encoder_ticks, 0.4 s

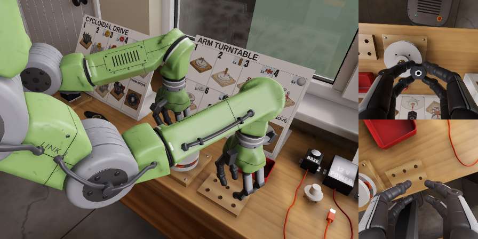R joints 19 -25 50 75 137 124 -137, 404 -305 875, 1 0 -100, -26 -97 0, 26, tips 19 -21 147, 18 21 147, -18 21 146, -18 -21 147. L joints -36 7 21 75 133 129 86, 438 -61 885, 0 0 -100, -11 99 0, 13, tips 18 16 146, 18 -14 146, -18 -15 146, -18 16 146. Torso joints 814. Base. Camera -8 -455 1389, 61 50 -62, 66 -75 4
2259,1761,2619,2900,3609,3455,492,26,19,-21,147,18,21,147,-18,21,146,-18,-21,147,1638,2132,2288,2898,3562,3520,3022,13,18,16,146,18,-14,146,-18,-15,146,-18,16,146,814,0,0,2048

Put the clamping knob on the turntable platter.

2259,1761,2619,2900,3609,3455,492,26,19,-21,147,18,21,147,-18,20,146,-18,-21,146,1619,2168,2256,2890,3568,3518,3248,0,18,12,145,18,-7,144,-18,-9,145,-18,10,144,814,0,0,2048
